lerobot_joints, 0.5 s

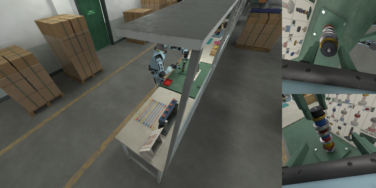R joints 46 55 -57 136 4 -38 -128, 441 -109 995, 74 60 -31, 63 -78 0, 110. L joints 109 4 -88 74 92 -93 -22, 500 -34 1042, 0 0 -100, -100 5 0, 50. Torso joints 477. Base. Camera 442 -2267 2272, -28 67 -69, 94 32 -7
{"right_j1.pos": 45.6, "right_j2.pos": 55.0, "right_j3.pos": -57.2, "right_j4.pos": 135.8, "right_j5.pos": 4.3, "right_j6.pos": -38.5, "right_j7.pos": -128.2, "right_grip.pos": 100, "left_j1.pos": 109.2, "left_j2.pos": 3.8, "left_j3.pos": -87.7, "left_j4.pos": 74.2, "left_j5.pos": 91.6, "left_j6.pos": -93.2, "left_j7.pos": -22.4, "left_grip.pos": 46, "t1.pos": 477.1, "forward.pos": 0.0, "left.pos": 0.0, "turn_left.pos": 0.0}

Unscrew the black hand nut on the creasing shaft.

{"right_j1.pos": 45.6, "right_j2.pos": 55.0, "right_j3.pos": -57.2, "right_j4.pos": 135.8, "right_j5.pos": 4.3, "right_j6.pos": -38.5, "right_j7.pos": -128.2, "right_grip.pos": 100, "left_j1.pos": 109.2, "left_j2.pos": 3.8, "left_j3.pos": -87.7, "left_j4.pos": 74.2, "left_j5.pos": 91.6, "left_j6.pos": -93.2, "left_j7.pos": -22.4, "left_grip.pos": 37, "t1.pos": 477.1, "forward.pos": 0.0, "left.pos": -0.1, "turn_left.pos": 0.0}
